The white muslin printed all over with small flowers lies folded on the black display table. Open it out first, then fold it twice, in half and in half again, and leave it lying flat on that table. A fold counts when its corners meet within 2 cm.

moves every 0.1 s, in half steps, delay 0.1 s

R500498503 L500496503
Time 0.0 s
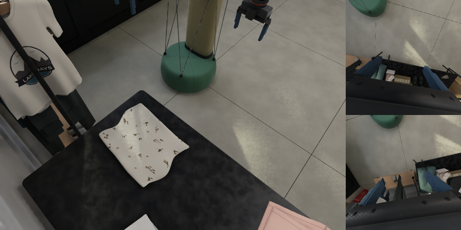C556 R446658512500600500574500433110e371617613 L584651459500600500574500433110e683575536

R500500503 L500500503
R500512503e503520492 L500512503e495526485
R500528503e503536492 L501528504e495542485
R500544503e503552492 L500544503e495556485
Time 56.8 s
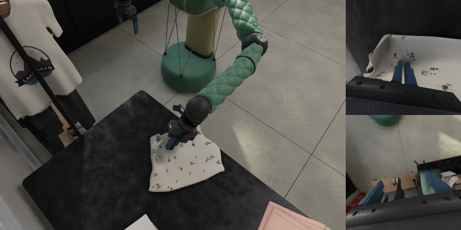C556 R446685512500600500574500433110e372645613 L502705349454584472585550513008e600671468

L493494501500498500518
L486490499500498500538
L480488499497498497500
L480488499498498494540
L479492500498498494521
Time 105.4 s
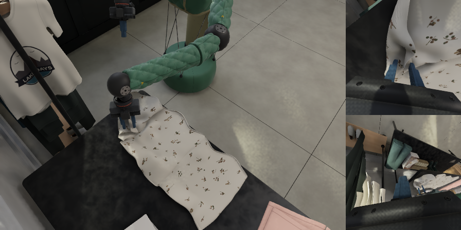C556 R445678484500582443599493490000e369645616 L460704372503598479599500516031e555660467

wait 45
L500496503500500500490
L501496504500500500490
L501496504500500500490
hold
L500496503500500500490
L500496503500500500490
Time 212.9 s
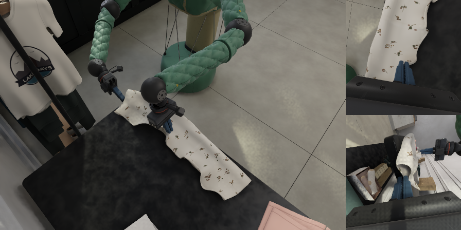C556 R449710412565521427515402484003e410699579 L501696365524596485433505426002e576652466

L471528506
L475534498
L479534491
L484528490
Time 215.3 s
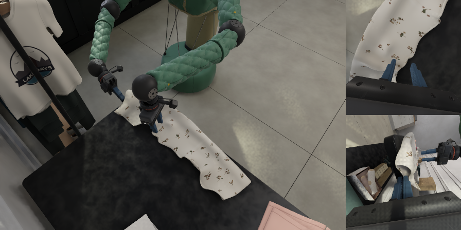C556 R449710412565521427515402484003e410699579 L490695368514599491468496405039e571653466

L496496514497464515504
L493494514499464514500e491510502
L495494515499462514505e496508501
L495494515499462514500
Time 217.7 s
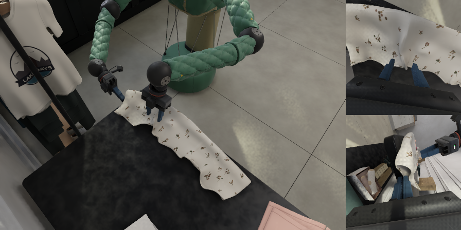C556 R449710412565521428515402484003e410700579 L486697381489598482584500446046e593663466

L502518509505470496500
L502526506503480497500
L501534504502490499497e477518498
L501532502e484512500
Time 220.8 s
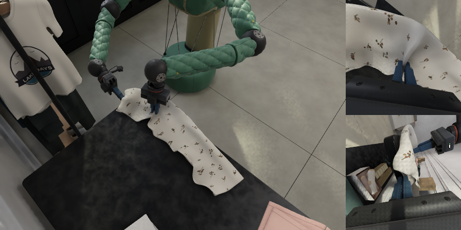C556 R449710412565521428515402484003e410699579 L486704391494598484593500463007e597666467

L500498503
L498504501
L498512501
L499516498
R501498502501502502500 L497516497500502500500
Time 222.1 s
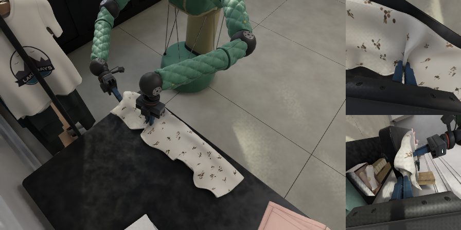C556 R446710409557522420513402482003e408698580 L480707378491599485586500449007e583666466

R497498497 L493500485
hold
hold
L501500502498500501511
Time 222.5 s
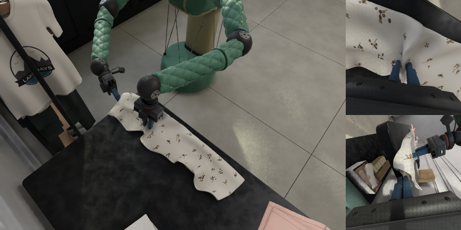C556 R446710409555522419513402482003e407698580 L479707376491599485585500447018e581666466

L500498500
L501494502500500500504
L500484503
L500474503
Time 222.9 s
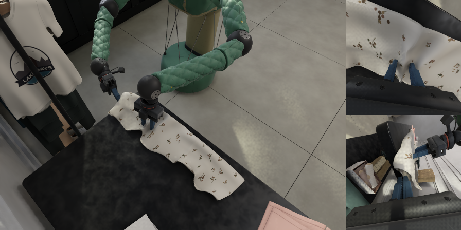C556 R446710409555522419513402482003e407698580 L479707376491599485585500447032e581665466

L501458502
L506450498497500500495
L515452490493504498500e482478497
L527462479488510495489
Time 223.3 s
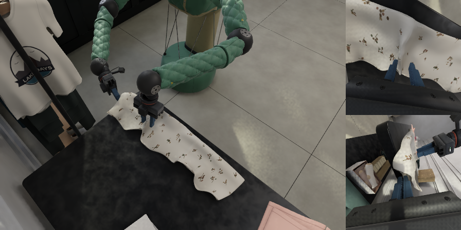C556 R446710409555522419513402482003e407698581 L480699374491598483584498446027e581662466

L546472465481516493500
L567484452477520491494
L581490443477520491500
R503496500500500500500 L586492441477518491496
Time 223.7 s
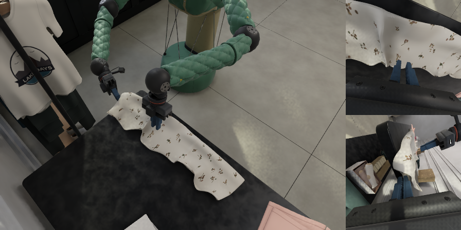C556 R446710409555522419513402482003e407698581 L493695365494595470576485437014e590660466

L588492442478516493500e538500504
L589492444481514493500
R503498503 L586490444483512496500
L585492445485510495491
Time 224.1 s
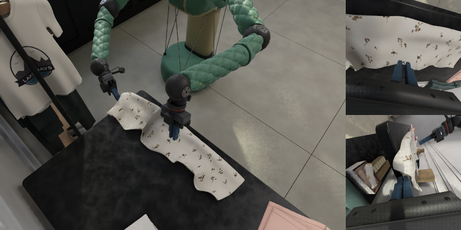C556 R446710409555522419512402482003e407698581 L510694353494591458568473432010e601659467

R501498502 L579494450486510496500
L565494459489508496500
L555494466492506497500
L540494476493504498500e494502500
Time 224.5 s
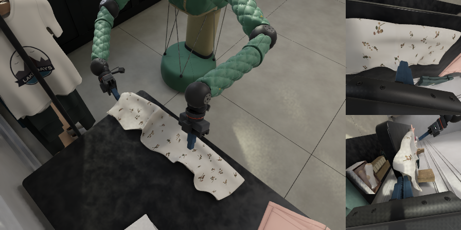C556 R446710409555522419512402482003e408698581 L525694343494587452563466431000e607660469

L524496488496502498500
hold
L498496504
hold
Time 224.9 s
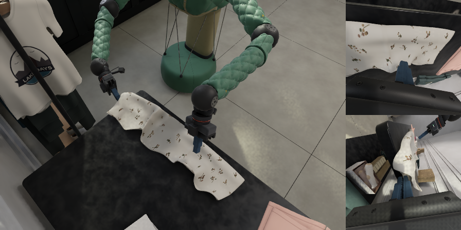C556 R446710409555522419512402482003e408698581 L528694341494587450563464431000e608659469

L499498498
L493512477494500500500
R504498502 L486528456490500501500
L489540462490500501500
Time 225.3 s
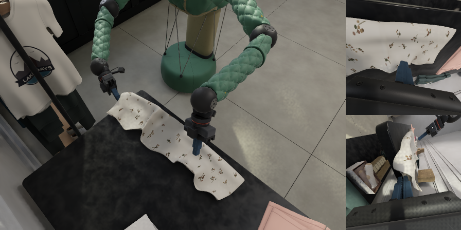C556 R446710409555522419512402482003e408698581 L526697336494585448563462432000e604661468

L494542481492500499500
R503496503 L502534496
L503526500
L509512495498500501500
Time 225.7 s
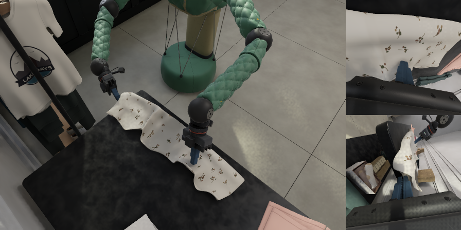C556 R446710409555522419512402482003e407698581 L526705333494583445562460433000e603664468

L515502490
L522496483
L522496483
L522496483
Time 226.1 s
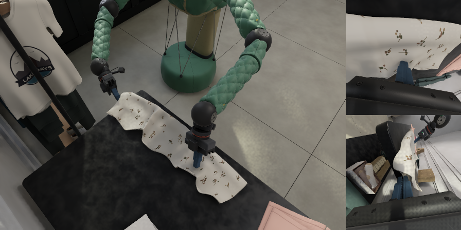C556 R446710409555522419512402482003e407698581 L530706330494583444563460433000e602665468

L518496487
L512496492
hold
hold
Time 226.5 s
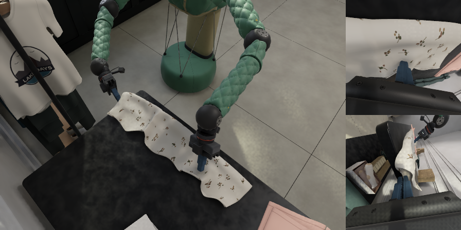C556 R445710409555522419512402482003e407698581 L532706327494583444563460433000e601665468

hold
L506496498
L513496491e464500495
L516496488
L515496490
R503498500 L509498495
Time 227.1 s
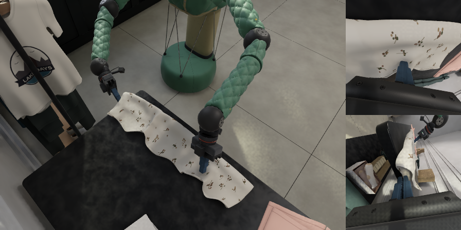C556 R445710409555522419512402482003e407698581 L535706325494583444563460433000e600664467

L504496499
hold
hold
L501478504
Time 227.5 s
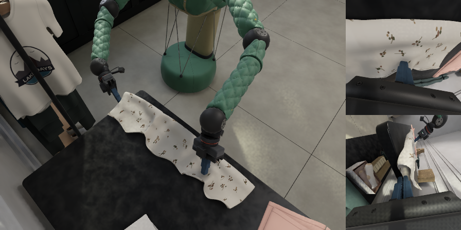C556 R445710409555522419512402482003e408698581 L535706324494583444563460433000e600664467

L499460508499500498510
L494444521
L482442537500500500524
L465448557
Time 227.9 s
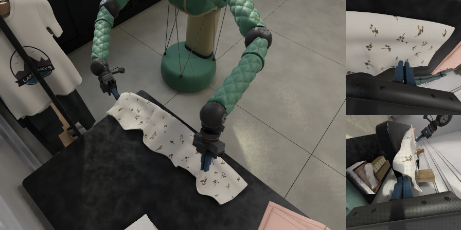C556 R446710409555522419512402482003e408698581 L534698328494583444563459433024e603661468

L448460571500500500512e507496502
L436472582e507494502
L430480584500500500512
L427486587
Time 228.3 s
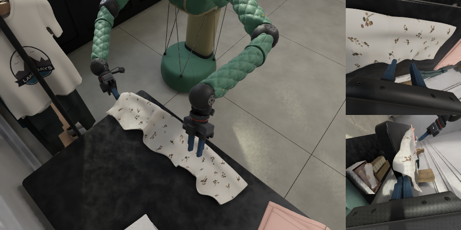C556 R446710409555522419512402482003e408699581 L523692343495582444563459434048e609659469

L425488584503500500508
L425494584513494499500
L426500583524490497506e434496485
L422502584530486495500
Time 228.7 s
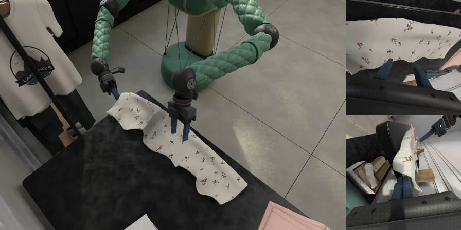C556 R446710409555522419512402482003e408699581 L507691359497587450565464433062e606659468

L423502582532484494506
L420504585533486495500
L420502588533486495507
Re524504485 L421502587533486495500e403500492
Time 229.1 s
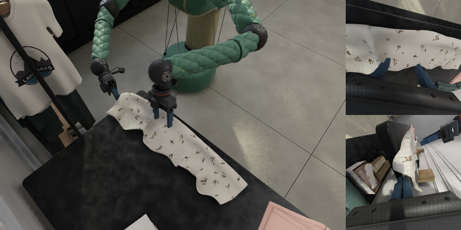C556 R445710409555522419512402482003e408699580 L492692376504595470571476433075e592658466

Re519494486 L423504585532484494506
L425504584534484494500
L431506579534484494507
R504498502 L441506570534484494500
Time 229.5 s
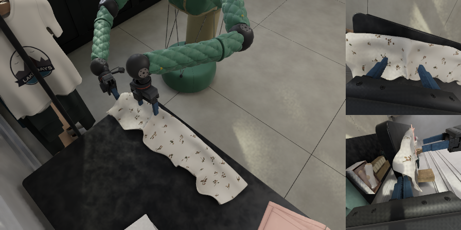C556 R446710409555522419512402482003e407697580 L476694392510599494577488437088e576658465

L453508559533484495505
L468510546533486495500
L483516533527488495500e436504505
L494522521516492497500e460494503
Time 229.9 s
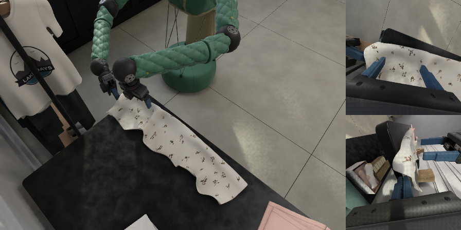C556 R446710409555522419512402482003e407697580 L469697402513598517583499444093e564660466

L503526513e483500502
L509524516
L513522521
L515516524495500504500
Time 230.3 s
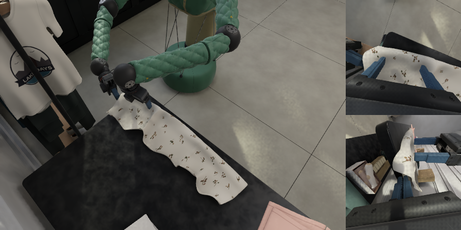C556 R446710409555522419512402482003e407697580 L470703404514597520584499445093e568660466

L517514525491500508500
L518514524485500510500
L515516524481500511500
L512514524479500513500
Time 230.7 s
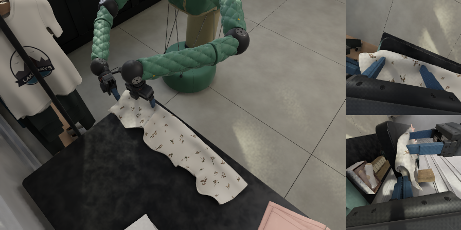C556 R446710409555522419512402482003e407697580 L474706409507599510584499445093e580663466

R501498502 L511510519482500513500
L507508515488500510500
L506504510494500505500
hold
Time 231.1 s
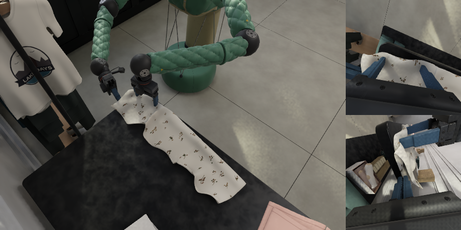C556 R446710409555522419512402482003e407697580 L475708412500600500584500446093e590665466

L501502504499502498500
hold
hold
L501498504
L503492503
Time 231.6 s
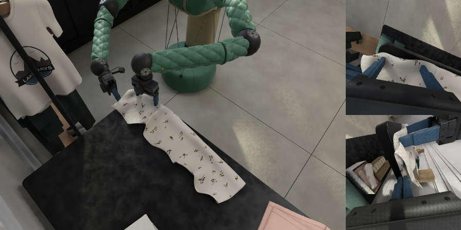C556 R446710409555522419512402482003e407697580 L475708412500600499584500446093e590665466

L504480505
L507464502
L516446500500500500500e497482500
L524442497e499478498
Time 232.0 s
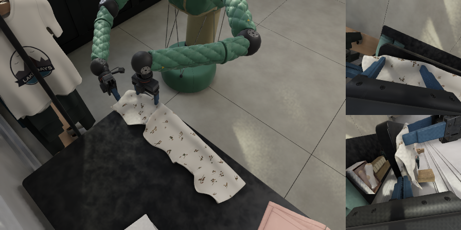C556 R446710409555522419512402482003e407697580 L476703412500600499584500445093e591662466

R504498502 L520458499
hold
hold
R501498502
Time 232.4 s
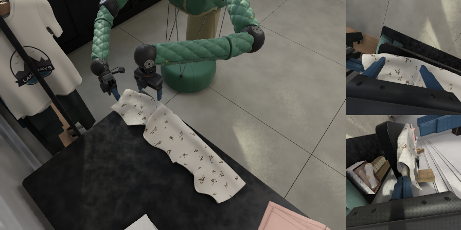C556 R446710409555522419512402482003e407697580 L480697411500600500584500445093e593660466

hold
hold
R503502503501502502510
R501504504501502502517
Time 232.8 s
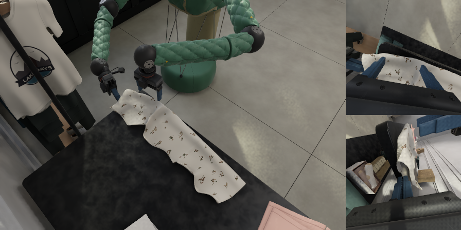C556 R446710409555522419512402482003e407697580 L480697411500600500584500445093e593660466

R500504506
R497500508500500500504
R493500514
R490500519500500500504
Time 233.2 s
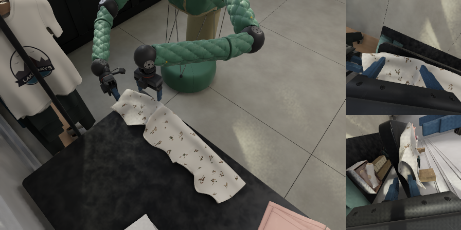C556 R445712409554522419513403481024e406698582 L480697411500600500584500445093e593660466

R484498524
R481500530500500500506
R484500530
R487500527
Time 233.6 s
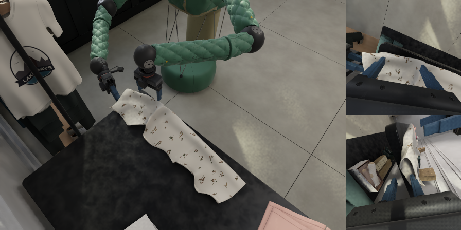C556 R442713414554523419512403481034e401700586 L480697411500600500584500445093e593660466

R494498518
hold
R500496503
hold
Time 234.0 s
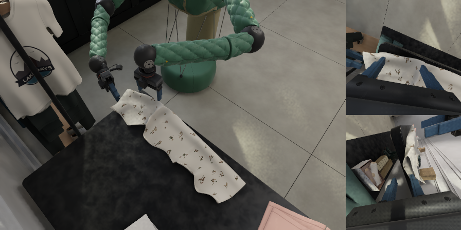C556 R441714416554523419513403481034e400700588 L480697411500600500584500445093e593660466

hold
hold
L544482505
L584472502
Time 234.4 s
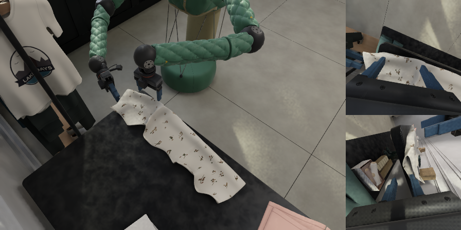C556 R441714416554522419512403481034e400700588 L482697411500600500584499445093e595660467

R501494504 L601472489497504500500
L578482480497512500496
R497496503 L544492478493524498500
L521496482487532498492
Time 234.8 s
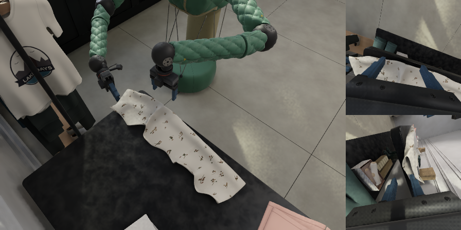C556 R441713417554523419513403481034e400700588 L498693408500600497579498438089e608659469

R500496503 L511498488485536497500e503500500
L511496488486536499500e503498500
L511496488486538499500e503500500
L511496485486538499494e503504500
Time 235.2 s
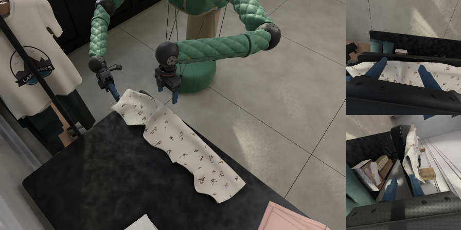C556 R441713417554522419513403481034e400700588 L500693404499599487560490421085e612658470

R500496503 L511498485486536496500e504506502
R501496502 L508498485486536496497e504506502
L508498485486536499500e507506502
L510498484486536499497e511506504
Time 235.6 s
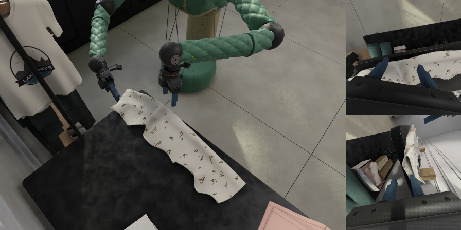C556 R441714416554523419512403481034e400700588 L502694401496597478537481409076e616658471

L510496484486536499500
L507496483486538499496
L505500485486536499500
L507500486486536499497
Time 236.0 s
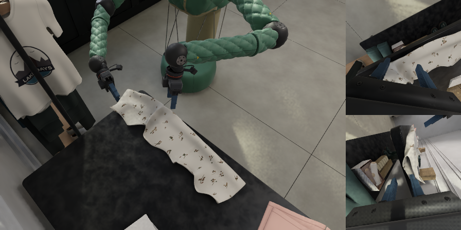C556 R441713416554523419513403481034e400700588 L504694397490595470512471405069e620659472

L507500486486536499500
L505500488486536499497
L504500489485536497500
L504500489485536497497
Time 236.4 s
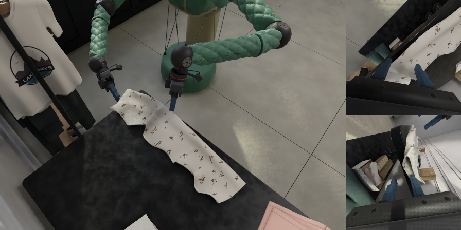C556 R441713416554523419513403481034e400700588 L505695394483592464488462408063e625660474

L504500489486536499500
L502500490487538498497e508504503
L501500492487538498500
L499500493486536499496
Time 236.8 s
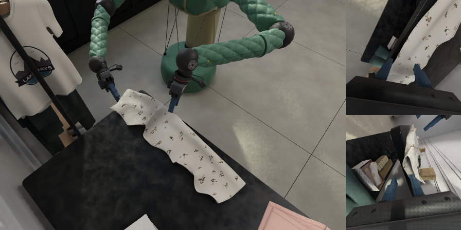C556 R441714416554523419513403481034e400700588 L505696391475589461464454419057e629660475

L499502496486536499500
L497504497486536499500
L495514497487528501500
L493526498490518501500
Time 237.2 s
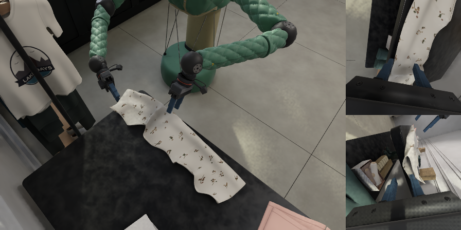C556 R441713416554523419513403481034e400700588 L505698390466585460446448434053e632662477

L490530495494510502500
L492526494495504504487
L497518500
L504508507498500501477
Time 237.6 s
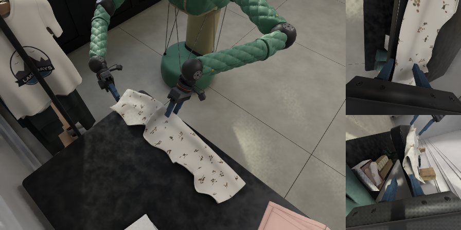C556 R441714416554523419512403481034e400700588 L503704388463583459444445438040e632664477

L508504512
L508504512498500501488
L508504512
L508504512500500500492
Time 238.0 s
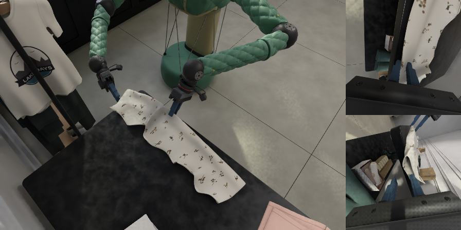C556 R441713416554523419513403481034e400700588 L505706390462583458444444439017e635664478

L509504511500500500492
L508502509500500500495
L504500507
R500496503 L501504504500500500500
